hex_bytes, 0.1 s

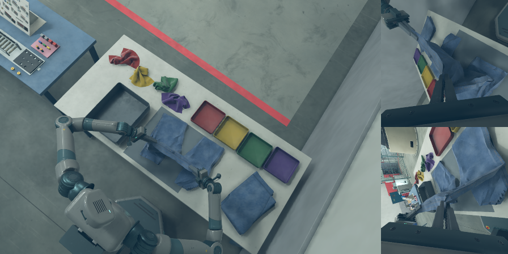R 97 1893 399, -50 62 60, 12 74 -67, 5. L -149 1894 575, 73 68 -12, -68 70 -22, 5. Base. Camera 2976, 5 94 34, 100 -5 0

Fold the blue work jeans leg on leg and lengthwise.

7A08A183D80081F7E2F258548BB82B80B7ED82FF2D800800800
